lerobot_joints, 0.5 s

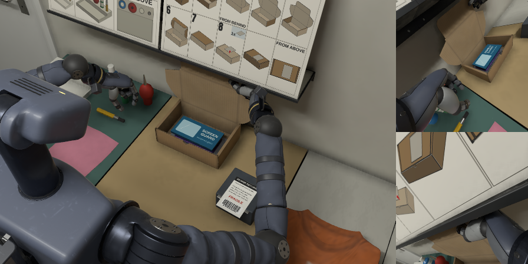R joints 41 30 -33 88 72 -29 57, 682 -81 250, 19 96 -19, 98 -19 4, 0, tips 15 40 123, 17 52 124, 7 44 65, -10 40 58, -21 40 52. L joints 45 58 -46 109 68 -59 13, 539 222 127, 0 -14 -99, -87 50 -6, 16, tips 15 -25 124, 15 -68 125, 7 -43 74, -10 -40 66, -21 -39 60. Torso joints 688. Base. Camera -189 -482 1135, 56 34 -76, 50 -87 -2
{"right_j1.pos": 41.2, "right_j2.pos": 30.3, "right_j3.pos": -32.9, "right_j4.pos": 88.4, "right_j5.pos": 71.5, "right_j6.pos": -29.4, "right_j7.pos": 57.1, "right_grip.pos": 0, "right_thumb_x.pos": 15.2, "right_thumb_y.pos": 40.0, "right_thumb_z.pos": 123.2, "right_index_x.pos": 16.7, "right_index_y.pos": 51.9, "right_index_z.pos": 124.4, "right_middle_x.pos": 6.6, "right_middle_y.pos": 44.0, "right_middle_z.pos": 65.2, "right_ring_x.pos": -9.6, "right_ring_y.pos": 40.1, "right_ring_z.pos": 57.8, "right_little_x.pos": -21.2, "right_little_y.pos": 40.2, "right_little_z.pos": 52.4, "left_j1.pos": 44.5, "left_j2.pos": 58.1, "left_j3.pos": -46.1, "left_j4.pos": 109.2, "left_j5.pos": 68.1, "left_j6.pos": -58.7, "left_j7.pos": 13.1, "left_grip.pos": 16, "left_thumb_x.pos": 14.9, "left_thumb_y.pos": -25.0, "left_thumb_z.pos": 124.2, "left_index_x.pos": 15.4, "left_index_y.pos": -68.0, "left_index_z.pos": 125.5, "left_middle_x.pos": 6.6, "left_middle_y.pos": -43.3, "left_middle_z.pos": 74.0, "left_ring_x.pos": -9.9, "left_ring_y.pos": -40.3, "left_ring_z.pos": 66.3, "left_little_x.pos": -21.1, "left_little_y.pos": -39.3, "left_little_z.pos": 59.6, "t1.pos": 688.2, "forward.pos": 0.0, "left.pos": 0.0, "turn_left.pos": 0.0}

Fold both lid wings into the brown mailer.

{"right_j1.pos": 38.8, "right_j2.pos": 30.3, "right_j3.pos": -32.4, "right_j4.pos": 87.6, "right_j5.pos": 85.4, "right_j6.pos": -23.1, "right_j7.pos": 34.2, "right_grip.pos": 0, "right_thumb_x.pos": 18.3, "right_thumb_y.pos": 60.7, "right_thumb_z.pos": 113.8, "right_index_x.pos": 21.5, "right_index_y.pos": 30.4, "right_index_z.pos": 113.0, "right_middle_x.pos": 6.6, "right_middle_y.pos": 45.0, "right_middle_z.pos": 62.2, "right_ring_x.pos": -10.4, "right_ring_y.pos": 40.9, "right_ring_z.pos": 57.0, "right_little_x.pos": -21.0, "right_little_y.pos": 40.8, "right_little_z.pos": 51.6, "left_j1.pos": 44.5, "left_j2.pos": 58.1, "left_j3.pos": -46.1, "left_j4.pos": 109.2, "left_j5.pos": 68.1, "left_j6.pos": -58.6, "left_j7.pos": 13.1, "left_grip.pos": 16, "left_thumb_x.pos": 15.0, "left_thumb_y.pos": -24.8, "left_thumb_z.pos": 124.2, "left_index_x.pos": 15.3, "left_index_y.pos": -68.1, "left_index_z.pos": 125.5, "left_middle_x.pos": 6.5, "left_middle_y.pos": -43.4, "left_middle_z.pos": 73.5, "left_ring_x.pos": -9.9, "left_ring_y.pos": -40.2, "left_ring_z.pos": 65.8, "left_little_x.pos": -20.9, "left_little_y.pos": -39.3, "left_little_z.pos": 59.7, "t1.pos": 688.3, "forward.pos": 0.0, "left.pos": 0.0, "turn_left.pos": 0.0}
